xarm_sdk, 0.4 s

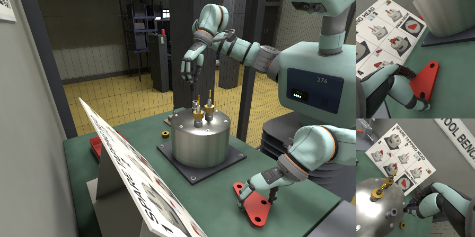R 523 -159 256, 0 0 -100, 99 16 0, 6, tips 13 31 105, 18 49 105, 3 49 105. L 527 160 17, -1 -3 -100, -94 34 0, 64, tips 13 -3 105, 18 -79 105, 4 -79 106. Base. Camera 848 387 429, -39 -81 -44, -89 45 -3
right.set_servo_cartesian([523.4, -159.5, 256.3, -179.8, -0.2, 99.3])
right.set_gripper_position(59)
right.move_thumb(13.0, 31.0, 104.9)
right.move_index(18.3, 48.9, 105.4)
right.move_middle(3.0, 49.5, 105.0)
left.set_servo_cartesian([526.7, 160.4, 16.7, -179.8, -1.7, -110.1])
left.set_gripper_position(670)
left.move_thumb(12.8, -3.0, 104.9)
left.move_index(17.8, -78.9, 105.4)
left.move_middle(3.5, -79.3, 105.7)
base.move(0.0, 0.0, 0.0)

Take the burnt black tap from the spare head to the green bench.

right.set_servo_cartesian([567.4, -245.0, 251.9, -179.8, 0.1, 92.3])
right.set_gripper_position(0)
right.move_thumb(13.9, 40.1, 101.8)
right.move_index(17.3, 41.9, 103.3)
right.move_middle(4.0, 45.5, 104.0)
left.set_servo_cartesian([526.8, 159.8, 17.0, -179.8, -1.8, -110.1])
left.set_gripper_position(511)
left.move_thumb(14.4, -36.1, 100.0)
left.move_index(17.1, -57.2, 104.5)
left.move_middle(3.7, -67.5, 104.8)
